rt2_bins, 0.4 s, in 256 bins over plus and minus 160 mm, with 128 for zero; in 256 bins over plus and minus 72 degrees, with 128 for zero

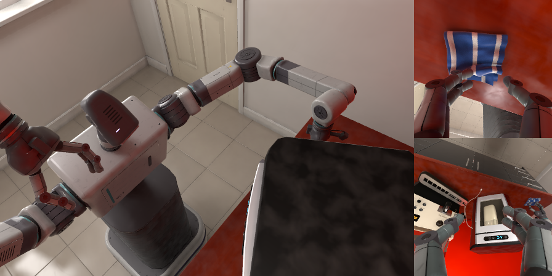R 339 -160 1362, 47 17 -87, -34 94 0, 69, tips 0 -44 146, 12 43 146, -12 43 147. L 586 469 974, 0 1 -100, 33 -94 -1, 53, tips 0 45 145, 12 -25 146, -12 -25 146. Camera 763 -191 1868, -46 42 -78, 75 65 -9

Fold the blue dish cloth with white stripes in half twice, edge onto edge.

0 128 128 128 128 128 128 114 128 128 128 128 128 128 128 128 128 122 128 128 127 128 194 146 128 128 128 128 128 128 128 128 128
